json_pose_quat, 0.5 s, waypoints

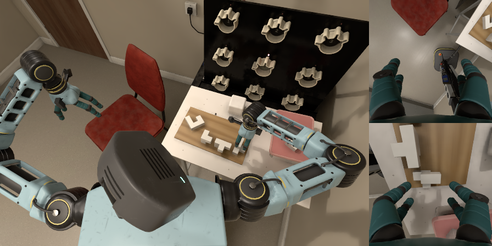R 385 -332 111, 0 0 -100, 85 -53 0, 72, tips 19 -44 131, 19 44 131, -19 44 131, -19 -44 131. L 399 290 411, 0 0 -100, 0 -100 0, 112, tips 19 66 131, 19 -66 131, -19 -66 131, -19 66 131. Base. Camera -26 -112 1020, 49 5 -87, -4 -100 -8
{"right": {"position": [0.385, -0.332, 0.111], "rotation": [0.000, 0.873, 0.487, -0.001], "gripper": 0.072, "thumb": [0.019, -0.044, 0.131], "index": [0.019, 0.044, 0.131], "middle": [-0.019, 0.044, 0.131], "ring": [-0.019, -0.044, 0.131]}, "left": {"position": [0.399, 0.290, 0.411], "rotation": [0.000, 1.000, 0.000, -0.001], "gripper": 0.112, "thumb": [0.019, 0.066, 0.131], "index": [0.019, -0.066, 0.131], "middle": [-0.019, -0.066, 0.131], "ring": [-0.019, 0.066, 0.131]}, "base": [0.000, 0.000, 0.000]}

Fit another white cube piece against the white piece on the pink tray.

{"right": {"position": [0.385, -0.333, 0.060], "rotation": [-0.003, 0.873, 0.487, 0.002], "thumb": [0.019, -0.045, 0.131], "middle": [-0.019, 0.045, 0.131], "ring": [-0.019, -0.045, 0.131]}}
